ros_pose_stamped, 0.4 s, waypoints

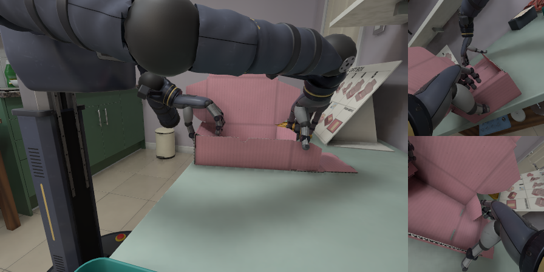R 614 41 858, 0 -1 -100, -2 100 -1, 96, tips 13 -32 110, 25 128 112, 4 100 126, -13 96 122, -28 96 107. L 386 33 863, 44 1 -90, -90 -2 -44, 52, tips 20 0 124, 28 -70 123, 5 -63 127, -14 -70 123, -28 -83 109. Base. Camera 496 -507 1011, -22 94 -27, 97 24 1
right_pose: {position: {x: 0.6135, y: 0.0413, z: 0.8584}, orientation: {x: 0.009, y: -1.000, z: 0.003, w: 0.000}}
right_gripper: {position: 0.0960}
right_thumb: {thumb_x: 0.0134, thumb_y: -0.0319, thumb_z: 0.1102}
right_index: {index_x: 0.0249, index_y: 0.1280, index_z: 0.1123}
right_middle: {middle_x: 0.0041, middle_y: 0.0997, middle_z: 0.1256}
right_ring: {ring_x: -0.0125, ring_y: 0.0957, ring_z: 0.1219}
right_little: {little_x: -0.0277, little_y: 0.0961, little_z: 0.1066}
left_pose: {position: {x: 0.3863, y: 0.0334, z: 0.8631}, orientation: {x: -0.695, y: 0.683, z: -0.158, w: 0.161}}
left_gripper: {position: 0.0517}
left_thumb: {thumb_x: 0.0199, thumb_y: 0.0004, thumb_z: 0.1242}
left_index: {index_x: 0.0284, index_y: -0.0700, index_z: 0.1233}
left_middle: {middle_x: 0.0053, middle_y: -0.0628, middle_z: 0.1273}
left_ring: {ring_x: -0.0137, ring_y: -0.0702, ring_z: 0.1231}
left_little: {little_x: -0.0280, little_y: -0.0830, little_z: 0.1094}
base: {forward: 0.0000, left: 0.0000, turn_left: 0.000}

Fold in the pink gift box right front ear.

right_pose: {position: {x: 0.6091, y: 0.0411, z: 0.8582}, orientation: {x: 0.040, y: -0.999, z: 0.001, w: -0.003}}
right_thumb: {thumb_x: 0.0143, thumb_y: -0.0314, thumb_z: 0.1100}
right_index: {index_x: 0.0259, index_y: 0.1290, index_z: 0.1113}
right_middle: {middle_x: 0.0041, middle_y: 0.0998, middle_z: 0.1257}
right_ring: {ring_x: -0.0126, ring_y: 0.0955, ring_z: 0.1219}
right_little: {little_x: -0.0277, little_y: 0.0959, little_z: 0.1067}
left_pose: {position: {x: 0.3825, y: 0.0335, z: 0.8627}, orientation: {x: -0.699, y: 0.665, z: -0.179, w: 0.191}}
left_gripper: {position: 0.0567}
left_thumb: {thumb_x: 0.0187, thumb_y: 0.0047, thumb_z: 0.1240}
left_index: {index_x: 0.0283, index_y: -0.0697, index_z: 0.1235}
left_middle: {middle_x: 0.0071, middle_y: -0.0693, middle_z: 0.1268}
left_ring: {ring_x: -0.0138, ring_y: -0.0705, ring_z: 0.1231}
left_little: {little_x: -0.0277, little_y: -0.0823, little_z: 0.1093}
base: {forward: 0.0002, left: 0.0000, turn_left: 0.000}
